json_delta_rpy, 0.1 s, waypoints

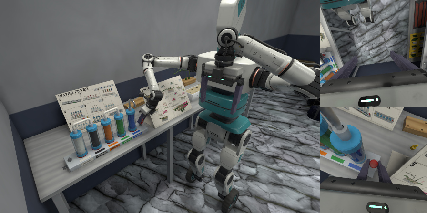R 444 -353 877, 14 -52 -84, -96 -27 0, 30. L 406 170 1186, 0 0 -100, 0 100 0, 128. Base. Camera 982 476 1516, -57 -66 -48, -75 66 -2

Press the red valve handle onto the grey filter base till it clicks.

{"right": {"position": {"x": 1.8, "y": -7.8, "z": -1.1}, "rotation": {"roll": 0.1, "pitch": -0.2, "yaw": 0.2}, "grip": 0.00}, "base": {"forward": 0.7, "left": 0.0, "turn_left": 0.0}}
